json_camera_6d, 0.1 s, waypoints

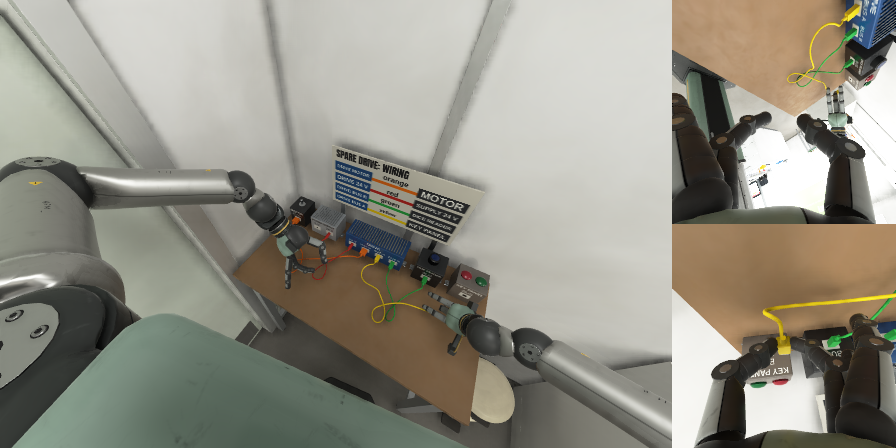R 376 286 723, 18 16 97, -89 -39 23, 9, tips 0 -14 144, 23 79 145, 0 12 146, -23 78 145. L -58 121 674, 57 70 43, 80 -59 -11, 29, tips 0 24 145, 23 -102 130, 0 -22 146, -23 -102 130. Base. Camera 815, 0 -65 -76
{"right": {"position": [0.376, 0.286, 0.723], "rotation": [-0.416, 0.907, -0.068, -0.890, -0.391, 0.233], "gripper": 0.009, "thumb": [0.000, -0.014, 0.144], "index": [0.023, 0.079, 0.145], "middle": [0.000, 0.012, 0.146], "ring": [-0.023, 0.078, 0.145]}, "left": {"position": [-0.058, 0.121, 0.674], "rotation": [-0.173, -0.404, 0.899, 0.803, -0.586, -0.109], "gripper": 0.029, "thumb": [0.000, 0.024, 0.145], "index": [0.023, -0.102, 0.130], "middle": [0.000, -0.022, 0.146], "ring": [-0.023, -0.102, 0.130]}, "base": [0.000, 0.000, 0.000]}

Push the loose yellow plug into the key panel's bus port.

{"right": {"position": [0.429, 0.285, 0.761], "rotation": [-0.417, 0.909, -0.026, -0.863, -0.386, 0.326], "gripper": 0.000, "thumb": [0.000, 0.012, 0.130], "index": [0.023, 0.080, 0.144], "middle": [0.000, -0.024, 0.122], "ring": [-0.023, 0.078, 0.145]}, "left": {"position": [-0.058, 0.122, 0.674], "rotation": [-0.175, -0.404, 0.898, 0.802, -0.588, -0.108], "gripper": 0.028, "thumb": [0.000, 0.024, 0.145], "index": [0.023, -0.102, 0.130], "middle": [0.000, -0.022, 0.146], "ring": [-0.023, -0.102, 0.130]}, "base": [0.000, 0.000, 0.000]}
